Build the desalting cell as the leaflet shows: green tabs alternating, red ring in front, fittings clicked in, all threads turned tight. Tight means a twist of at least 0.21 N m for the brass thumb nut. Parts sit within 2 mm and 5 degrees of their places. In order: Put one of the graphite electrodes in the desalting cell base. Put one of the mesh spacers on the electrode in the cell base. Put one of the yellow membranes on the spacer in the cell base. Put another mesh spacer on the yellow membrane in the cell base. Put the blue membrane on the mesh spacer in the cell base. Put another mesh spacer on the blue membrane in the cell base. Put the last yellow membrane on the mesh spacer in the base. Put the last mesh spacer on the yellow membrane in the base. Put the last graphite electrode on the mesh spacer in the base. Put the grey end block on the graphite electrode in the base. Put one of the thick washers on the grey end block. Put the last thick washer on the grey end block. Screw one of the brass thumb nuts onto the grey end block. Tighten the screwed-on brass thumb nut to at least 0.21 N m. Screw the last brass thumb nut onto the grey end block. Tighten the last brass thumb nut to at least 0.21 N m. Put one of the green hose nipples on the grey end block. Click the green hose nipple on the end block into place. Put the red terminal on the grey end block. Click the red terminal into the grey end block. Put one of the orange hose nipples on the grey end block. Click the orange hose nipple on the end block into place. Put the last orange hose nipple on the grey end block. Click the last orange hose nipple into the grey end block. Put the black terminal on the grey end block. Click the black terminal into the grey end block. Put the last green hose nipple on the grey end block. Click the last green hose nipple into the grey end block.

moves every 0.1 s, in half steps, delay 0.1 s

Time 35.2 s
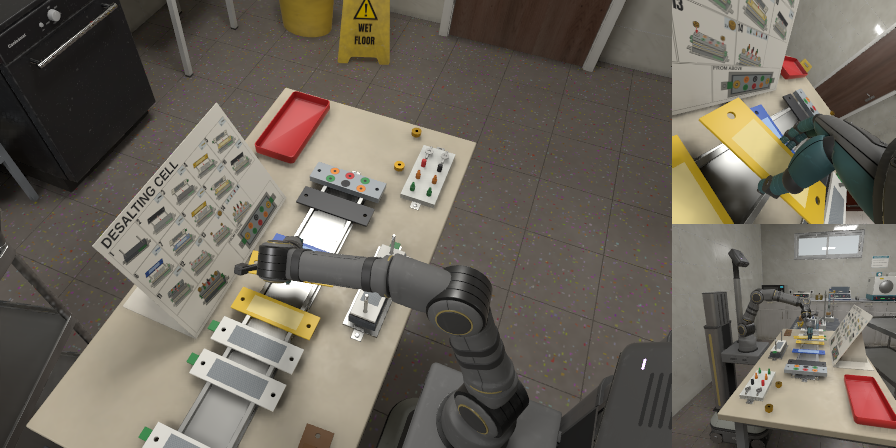C555 R478739392500600500514500599051t512506605i517570605m504570605e550680340

R537454499500452500500
R541460499500452500500
R548468499500452500500
R555474498499452498500
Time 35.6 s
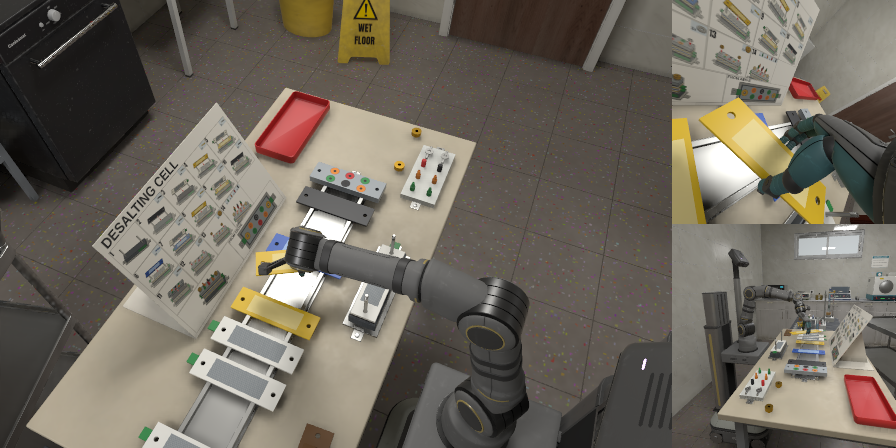C555 R484731392500600500485500599051t512506605i517570605m504570605e560676331

R562480499499452498500
R566484498499452498500
R569488499500450500500
R573492499500450500500
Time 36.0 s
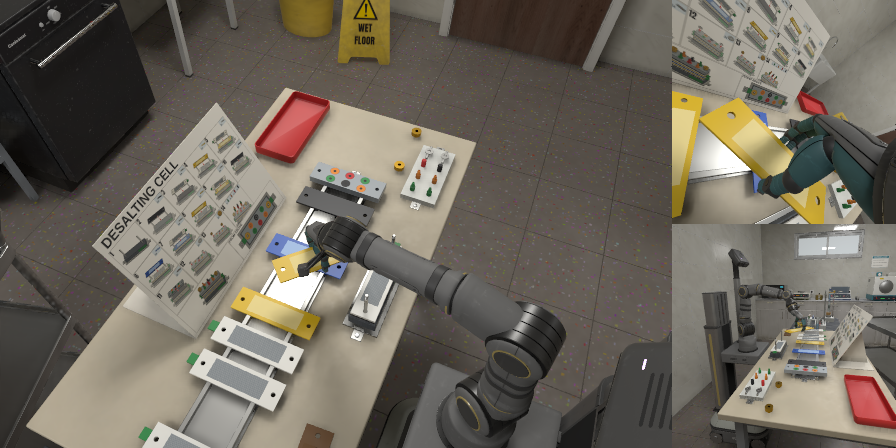C555 R494727391500600500457500590051t512506605i517570605m504570605e569674320

R575496498500450500500e537504457
R580498497500452500500
R580500497500452500500
R577502497499450498500
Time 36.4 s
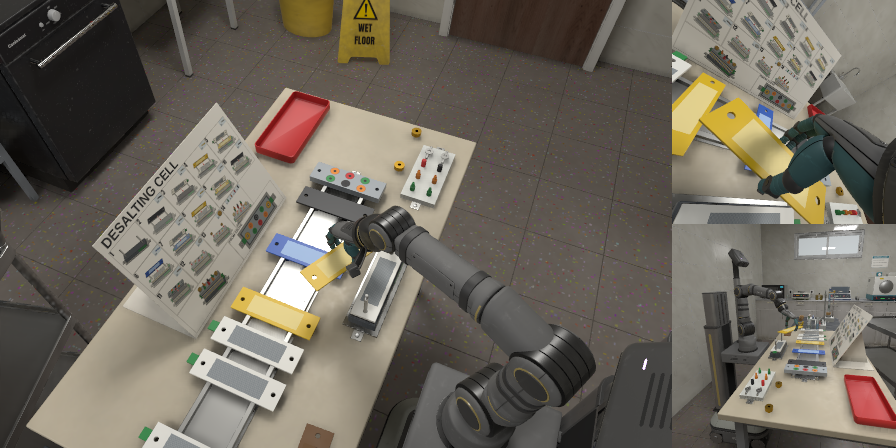C555 R507726391500600500433500574051t512506605i517570605m504570605e576675312

R573506499499450498500
R566510498499452498500
R550520498499460498500
R531528501499470498500
